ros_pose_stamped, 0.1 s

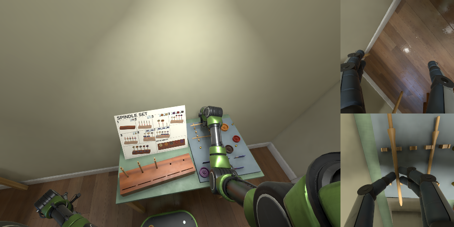R 659 -330 877, 10 -3 -99, -99 -5 -10, 3, tips 0 -10 145, 12 10 147, -12 10 146. L 322 558 681, 30 29 -91, -71 -57 -42, 126, tips 0 75 145, 12 -74 147, -12 -74 147. Base. Head -9 49. Camera 112 -11 1657, 65 -10 -75, -15 -99 0
right_pose: {position: {x: 0.6592, y: -0.3300, z: 0.8772}, orientation: {x: -0.722, y: 0.689, z: -0.048, w: 0.022}}
right_gripper: {position: 0.0030}
right_thumb: {thumb_x: 0.0000, thumb_y: -0.0101, thumb_z: 0.1450}
right_index: {index_x: 0.0115, index_y: 0.0097, index_z: 0.1467}
right_middle: {middle_x: -0.0115, middle_y: 0.0104, middle_z: 0.1461}
left_pose: {position: {x: 0.3222, y: 0.5581, z: 0.6807}, orientation: {x: -0.883, y: 0.417, z: -0.075, w: 0.200}}
left_gripper: {position: 0.1261}
left_thumb: {thumb_x: 0.0000, thumb_y: 0.0752, thumb_z: 0.1454}
left_index: {index_x: 0.0115, index_y: -0.0741, index_z: 0.1465}
left_middle: {middle_x: -0.0115, middle_y: -0.0741, middle_z: 0.1465}
base: {forward: 0.0000, left: 0.0000, turn_left: 0.000}
head: {pan: -0.152, tilt: 0.850}

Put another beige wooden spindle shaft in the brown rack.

right_pose: {position: {x: 0.6104, y: -0.3285, z: 0.8923}, orientation: {x: -0.744, y: 0.663, z: -0.082, w: 0.026}}
right_gripper: {position: 0.0000}
right_thumb: {thumb_x: 0.0000, thumb_y: -0.0009, thumb_z: 0.1416}
right_index: {index_x: 0.0115, index_y: 0.0001, index_z: 0.1427}
right_middle: {middle_x: -0.0115, middle_y: 0.0042, middle_z: 0.1441}
left_pose: {position: {x: 0.3221, y: 0.5583, z: 0.6806}, orientation: {x: -0.883, y: 0.417, z: -0.075, w: 0.200}}
base: {forward: 0.0000, left: -0.0001, turn_left: 0.000}
